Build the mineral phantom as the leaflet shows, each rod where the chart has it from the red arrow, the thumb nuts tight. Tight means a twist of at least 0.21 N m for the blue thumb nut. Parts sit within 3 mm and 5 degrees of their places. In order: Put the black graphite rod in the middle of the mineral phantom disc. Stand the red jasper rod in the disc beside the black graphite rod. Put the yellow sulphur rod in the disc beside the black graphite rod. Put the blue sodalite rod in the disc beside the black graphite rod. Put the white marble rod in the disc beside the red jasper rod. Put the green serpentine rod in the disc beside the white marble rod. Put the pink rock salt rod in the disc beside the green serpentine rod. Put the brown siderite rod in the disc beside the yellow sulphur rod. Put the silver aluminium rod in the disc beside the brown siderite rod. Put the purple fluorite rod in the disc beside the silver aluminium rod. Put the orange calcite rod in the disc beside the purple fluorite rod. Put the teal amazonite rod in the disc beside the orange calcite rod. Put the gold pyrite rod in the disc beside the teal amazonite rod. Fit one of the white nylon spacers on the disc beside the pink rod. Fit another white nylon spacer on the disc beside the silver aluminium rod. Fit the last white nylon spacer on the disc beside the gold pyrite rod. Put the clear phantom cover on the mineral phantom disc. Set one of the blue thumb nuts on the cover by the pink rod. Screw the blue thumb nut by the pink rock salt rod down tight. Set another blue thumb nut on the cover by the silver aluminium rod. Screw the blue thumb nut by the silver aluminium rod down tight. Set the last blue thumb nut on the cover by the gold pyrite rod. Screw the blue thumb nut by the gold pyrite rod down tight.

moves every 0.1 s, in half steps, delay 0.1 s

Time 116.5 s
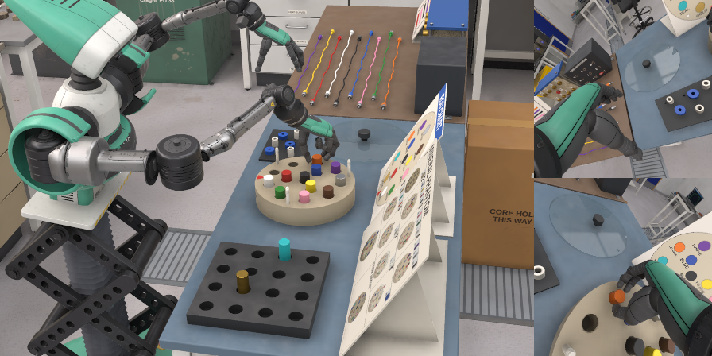C531 R523740676499600500594501533029t515525624i524569625m506569625r490541559l479540554e445699601 L501713756500600500400500508096t515512623i521394624m504394625r487393622l472396602e406695795

R489416470500504500500t500499500r500500503l500500502
R481438439500508500500r500500502
R473470410500510500500t500499500m500501500r500500502l500500502
R471488396500512500500r500500502
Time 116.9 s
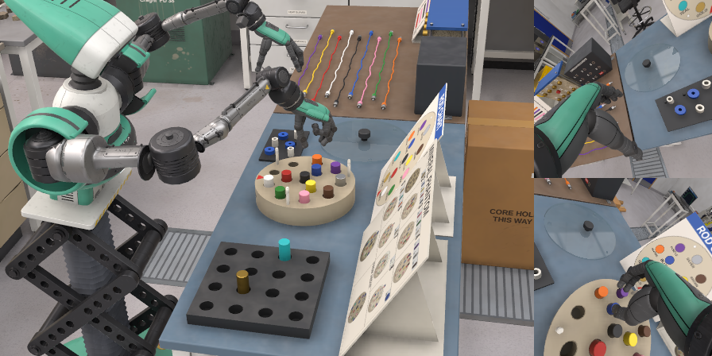C531 R520726668500600500596500530031t515524624i523570625m506570625r490541563l478540556e444692596 L501713757500600500400500508096t515512623i521394624m504394625r487393622l472396602e406695795

R472496389500512502500t500499500i500501500r500500502l500500502e462500408
R474498387500512502500e457500412
R472498389500512502500t500499500m500501500e452502417
R471502392499512502500r500500501l501500501e449506424
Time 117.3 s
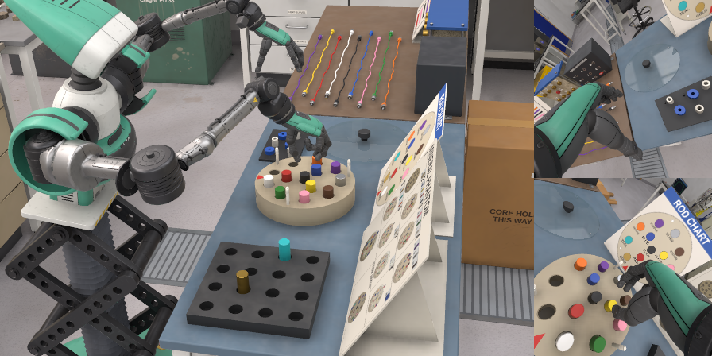C531 R514725646500600500598500522033t515523624i523571625m506571625r490541565l478540558e437692578 L501713756500600500400500508096t515512623i521394624m504394625r487393622l472396602e406696795

R471502392499512502500t500499500i500501500e444506427
R472502389499512502500e443506433
R472500391500514500500t501499500m500501500e440506438
R473502393500514500500e437508443
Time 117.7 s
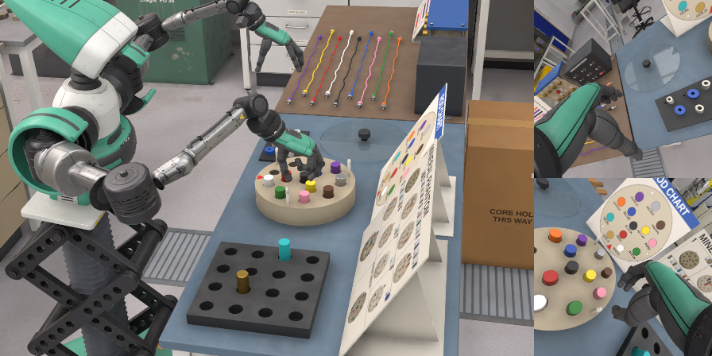C531 R509726624500600500599500513034t514523624i523572625m506572625r490541566l479539559e426693563 L501713756500600500400500508096t515512623i521394624m504394625r487393622l472396602e406695795

R471502394500512500500t500499500i500501500e437504449
R471500392499512502500
R471504394499512502500t500499500m500501500
R474512399500512502500
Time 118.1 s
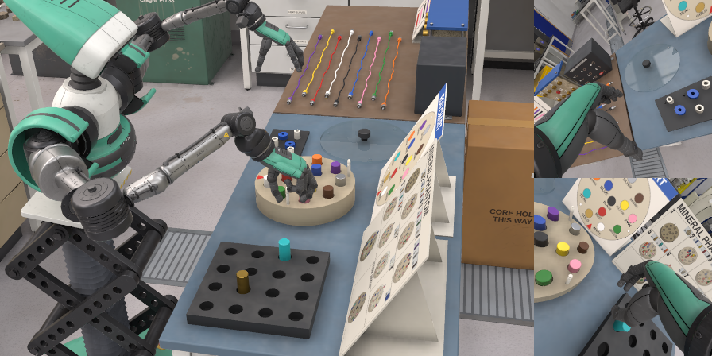C531 R503726603500600500600500504036t515522624i523573625m507572625r490541566l479539559e413694552 L501713756500600500400500508096t515512623i521394624m504394625r487393622l472396602e406695795

R478530417500510500500
R484548442500506500500
R488554468
R492542485
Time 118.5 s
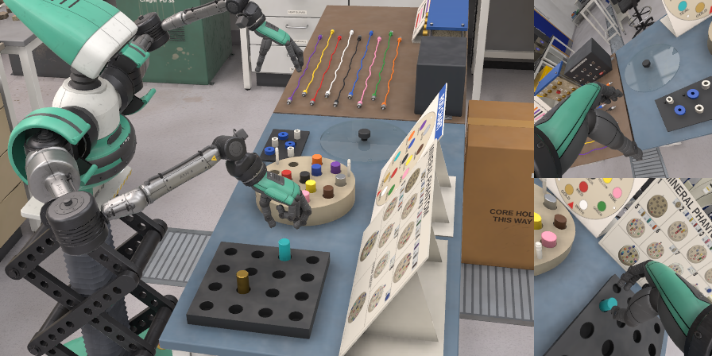C531 R499733588500600500600500499037t515521624i523573625m507573625r490541566l479539559e402697547 L501713756500600500400500508096t515512623i521394624m504394625r487393622l472396602e406695795

R497524497
hold
R500502500
hold
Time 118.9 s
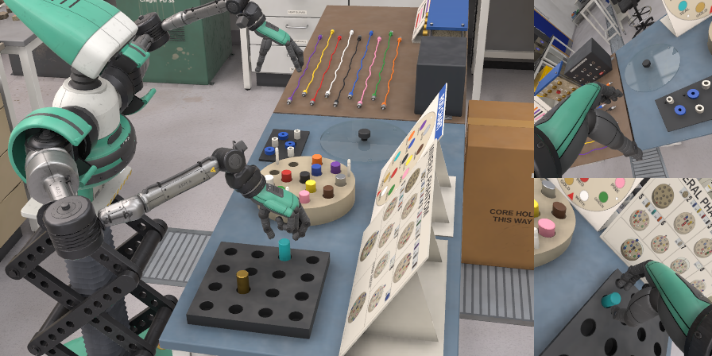C531 R498737587500600500600500499037t515521624i523573625m507573625r490541566l479539559e400699546 L501713756500600500400500508096t515512623i521394624m504394625r487393622l472396602e406695795

hold
R500508500t500502500m500499500
R502516500t500506500i500498500m500497500r500500498l500500499
R501526498t500501500i500501500m499500500r500499500l500500501
R500530498t500505500i500497500m500498500r500500499l500499500
R500526498t500500501i500499500r500500501l500500501
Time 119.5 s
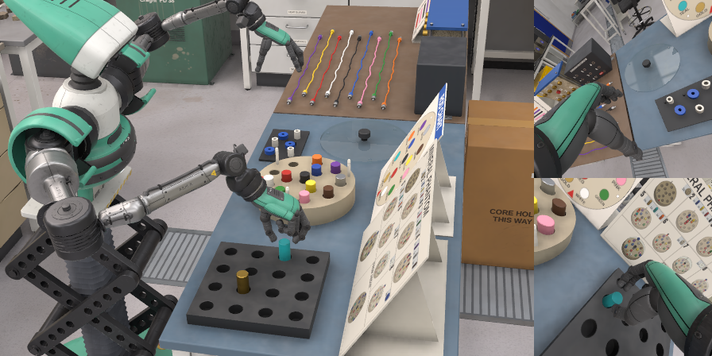C531 R499740587500600500600500499032t515525624i523572625m506571625r490540565l479539559e400700546 L501713756500600500400500508096t515512623i521394624m504394625r487393622l472396602e406695795

R500518500t500503500i500493500m500492500
R500508498t500503500i500491500m500490500
Rt500505500i500494500m500496500
Ri500496500m500496500
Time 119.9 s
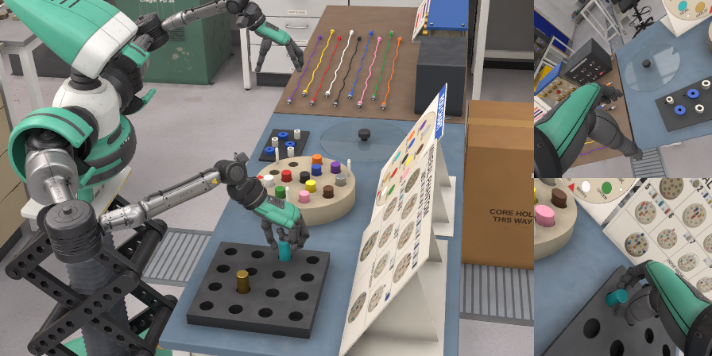C531 R499744587499600500600501499024t515527624i524566625m506565625r490540566l478539560e400701546 L501713756500600500400500508096t515512623i521394624m504394625r487393622l472396602e406695795

Rt500503499
Rt501513496i499493498m500493498r500500498l501500498
R500490500t502522492i498489496m499489495r500500497
R500474500t501515496i499493498m500493497l501500497e504486501
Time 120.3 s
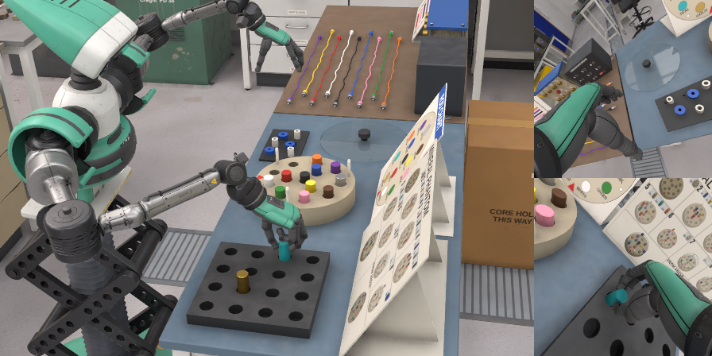C531 R499744586500600500600500499019t515529624i524564625m506563625r490540566l479539559e399701546 L501713756500600500400500508096t515512623i521394624m504394625r487393622l472396602e406695795

R500442500t501512496m500494497r500500497e504476501
R498410499t501511497m500495498r500500497l501500497
R498388511t501513496i499493498
R501390531t501515495m499494497r500500497l500500498
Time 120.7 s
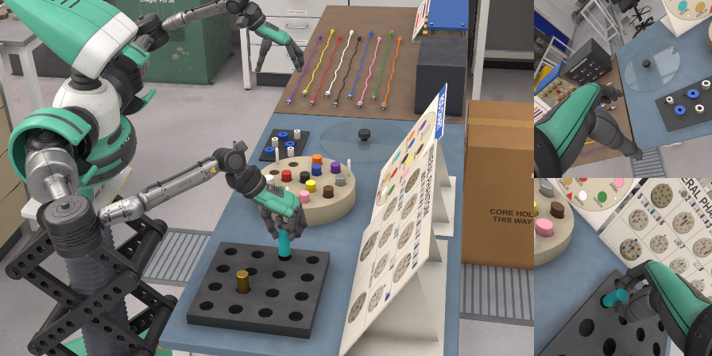C531 R499734586500600500600500499018t515530624i524563625m506562625r490540562l479539556e400698546 L501713756500600500400500508096t515512623i521394624m504394625r487393622l472396602e406695795

R506414562500496500500t502516495i499492497m500493497l500500498
R510448594500488502500t502515495r500501497l500500498e554476528
R510480615499482502500l500501498e560480535
R510496623500480500500t502515495r500501498l500501498e561486539
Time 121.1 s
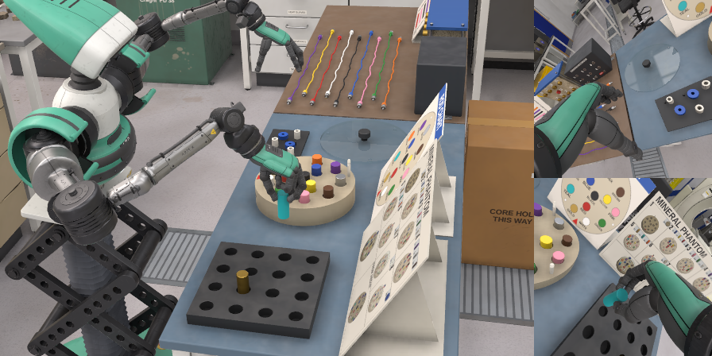C531 R499717597500600500600500502017t515531624i524563625m506562625r490540559l479540553e408692549 L501713756500600500400500508096t515512623i521394624m504394625r487393622l472396602e406695795

R510500623500482500500
R508500623500484500500t502516495i498491497m499492497r499501498l500501499
R510496623500484500500
R512496620501484498500t502517495r499501499l500501499e559488560
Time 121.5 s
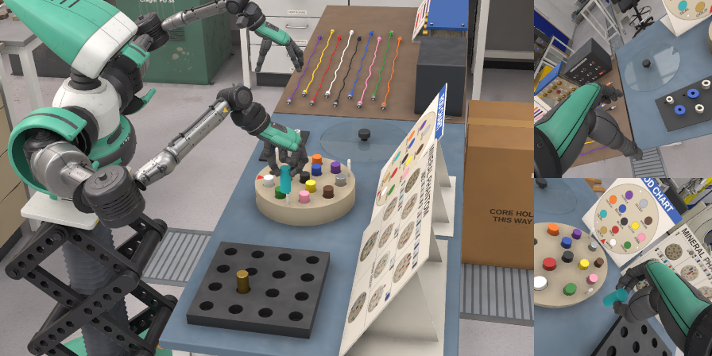C531 R502717622499600499599501514017t515531623i524563625m506562625r490541557l479541552e420690558 L501713756500600500400500508096t515512623i521394624m504394625r487393622l472396602e406695795

R514498620502484500500r500502499e556488565
R516498620502484500500e553490570
R516498620500482500500e551488578
R514500620500484498500
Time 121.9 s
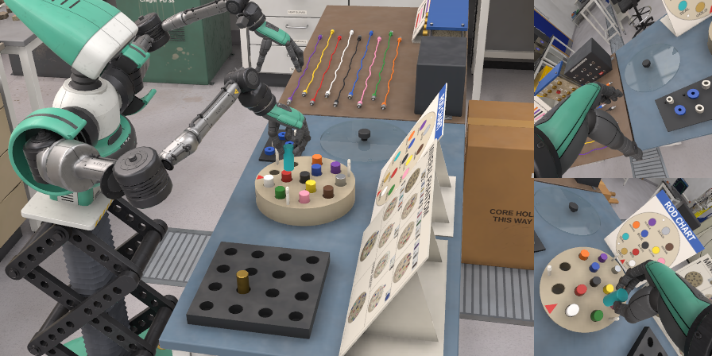C531 R504716646499600500597501525017t515531624i524563625m505561625r490543556l478542551e432688572 L501713756500600500400500508096t515512623i521394624m504394625r487393622l472396602e406696795

R511506617500484498500
R510518611501484498500t502515495m500493497
R506536587502486500500
R505560554
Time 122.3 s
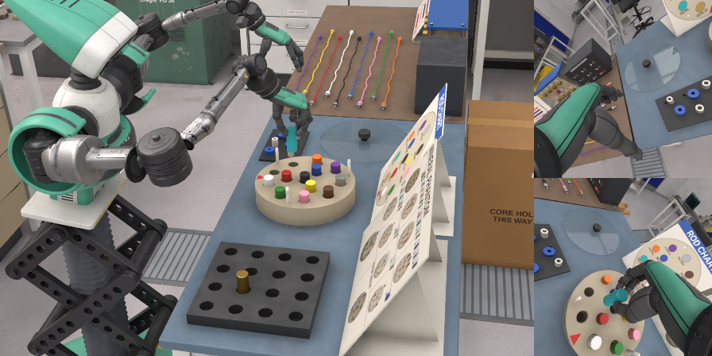C531 R507718669499600499593501536017t515531624i524563625m505561625r490543555l478542551e441687589 L501713756500600500400500508096t515512623i521394624m504394625r487393622l472396602e406695795

R502566524
R500550508e502518500
R498526500
R500510498
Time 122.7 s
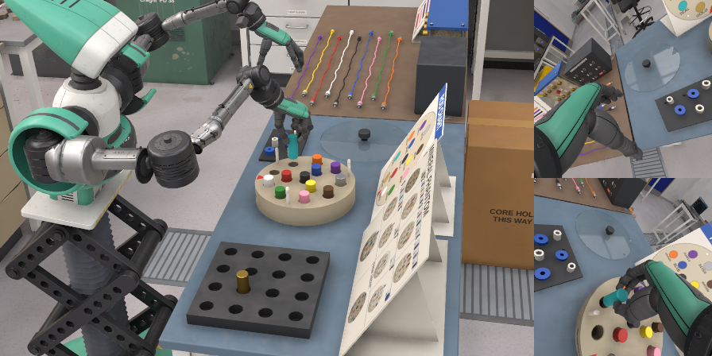C531 R507729677499600500592501539017t515531624i524563625m505561625r490543555l478542551e443692593 L501713756500600500400500508096t515512623i521394624m504394625r487393622l472396602e406695795

hold
hold
hold
R500502498
R500504498
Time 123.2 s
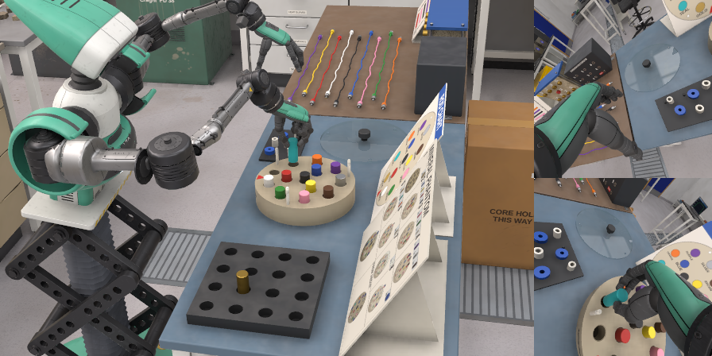C531 R507731677499600500592501539017t515531624i524563625m505561625r490543555l478542551e443692593 L501713756500600500400500508096t515512623i521394624m504394625r487393622l472396602e406696795

R498510499
R498512500
R498516500
R500520502
